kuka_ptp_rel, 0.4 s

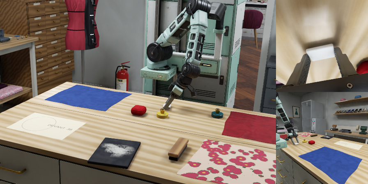R joints -71 38 -30 131 -13 33 135, 503 34 23, 10 -49 -87, 98 19 0, 49. Torso joints 698. Camera 2324 608 724, -88 -36 -32, -39 92 3

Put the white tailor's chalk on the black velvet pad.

PTP_REL {A1 -1.12, A2 -3.78, A3 -1.43, A4 -0.02, A5 -0.84, A6 3.62, A7 -0.65}
GRIP(47.7)
